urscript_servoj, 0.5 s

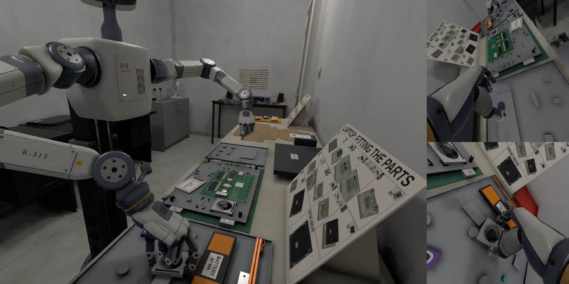R joints 36 74 -62 109 41 -42 33, 504 -376 11, 3 -14 -99, 96 26 -1, 59, tips 15 9 124, 24 83 126, 7 83 125, -9 40 60, -21 40 54. L joints 107 67 -132 96 -46 45 107, 495 323 91, 0 0 -100, -27 96 0, 34, tips 15 -13 109, 15 -80 110, 6 -44 75, -10 -40 66, -21 -39 60. Torso joints 711. Base. Camera 693 -665 380, -32 90 -30, 94 34 3
servoj([0.6332, 1.2922, -1.0869, 1.8985, 0.7215, -0.7243, 0.5695]) # right
rq_move(97) # right
set_thumb([0.015, 0.009, 0.124]) # right
set_index([0.024, 0.083, 0.126]) # right
set_middle([0.007, 0.083, 0.125]) # right
set_ring([-0.009, 0.040, 0.060]) # right
set_little([-0.021, 0.040, 0.054]) # right
servoj([1.8624, 1.1728, -2.2974, 1.6756, -0.7985, 0.7774, 1.8646]) # left
rq_move(165) # left
set_thumb([0.015, -0.013, 0.109]) # left
set_index([0.015, -0.080, 0.110]) # left
set_middle([0.006, -0.044, 0.075]) # left
set_ring([-0.010, -0.040, 0.066]) # left
set_little([-0.021, -0.039, 0.060]) # left
set_torso([0.711])
set_base([0.000, 0.000, 0.0000])

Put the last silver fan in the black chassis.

servoj([0.6396, 1.2993, -1.0829, 1.9084, 0.7330, -0.7329, 0.5648]) # right
rq_move(136) # right
set_thumb([0.016, 0.022, 0.124]) # right
set_index([0.023, 0.077, 0.125]) # right
set_middle([0.006, 0.077, 0.124]) # right
set_ring([-0.010, 0.041, 0.057]) # right
set_little([-0.021, 0.042, 0.051]) # right
rq_move(166) # left
set_base([0.000, 0.000, -0.0001])
